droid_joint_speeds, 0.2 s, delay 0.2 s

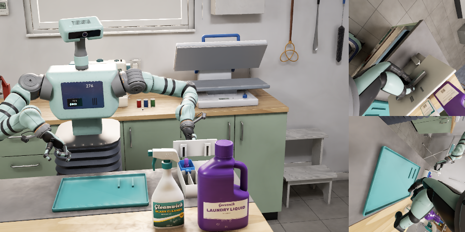R joints 52 39 -33 107 90 -82 -59, 530 -64 139, 76 15 -63, -43 84 -32, 37, tips 12 5 95, 13 73 96, 5 36 62. L joints -36 66 23 128 56 -42 -139, 387 473 105, 100 1 -1, 1 1 100, 4, tips 13 -31 104, 18 -47 105, 3 -47 105. Torso joints 264. Base. Camera 2057 190 750, -95 11 -29, 12 99 -2

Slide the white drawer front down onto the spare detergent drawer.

[0.00, 0.00, 0.00, 0.01, 0.00, 0.00, 0.00, 0.54, 0.000, 0.000, 0.000, 0.000, 0.000, 0.000, 0.000, 0.000, 0.000, -0.01, -0.01, 0.01, 0.01, -0.01, 0.01, -0.02, 1.00, 0.000, 0.000, 0.000, 0.000, 0.000, 0.000, 0.000, 0.000, 0.000, 0.000, 0.000, 0.000, 0.00]
